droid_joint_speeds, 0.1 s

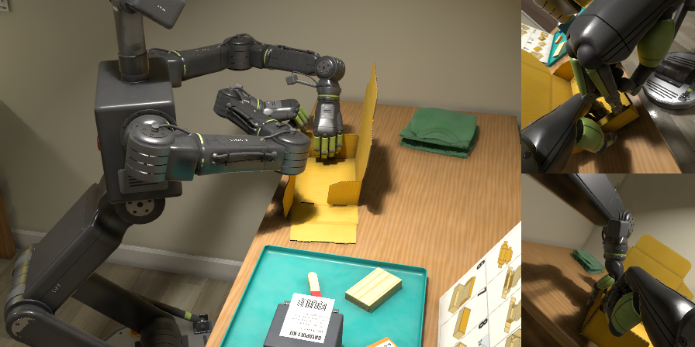R joints 77 -11 -93 103 7 -116 103, 439 145 926, 57 3 -82, 82 -12 56, 0, tips 21 44 81, 17 48 125, 6 44 75, -10 40 67, -23 39 60. L joints 84 36 -84 83 109 -80 -61, 488 133 865, 2 18 -98, 26 95 18, 14, tips 15 -33 124, 21 -61 124, 4 -62 124, -13 -62 121, -28 -61 109. Torso joints 335. Base. Camera 67 -1422 1732, 14 85 -50, 98 -17 -2

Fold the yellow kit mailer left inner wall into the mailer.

[0.00, 0.00, 0.00, 0.00, 0.00, 0.00, 0.00, 1.00, 0.000, 0.000, 0.000, 0.000, 0.000, 0.000, 0.000, 0.000, 0.000, 0.000, 0.000, 0.000, 0.000, 0.000, 0.000, 0.00, 0.00, 0.00, 0.00, 0.00, 0.00, 0.00, 0.75, 0.000, 0.000, 0.000, 0.000, 0.000, 0.000, 0.000, 0.000, 0.000, 0.000, 0.000, 0.000, 0.000, 0.000, 0.000, 0.000, 0.000, 0.000, 0.00]
